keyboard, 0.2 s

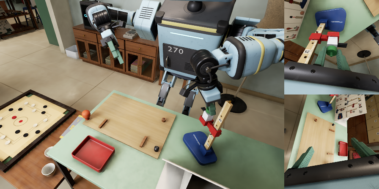R -96 333 668, 43 66 -62, -10 -64 -76, 110. L 285 411 427, 40 92 -2, -2 4 100, 30. Base. Camera 638, 3 63 77, 100 -4 0

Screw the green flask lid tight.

L> d1 i1 e22 l1 x2
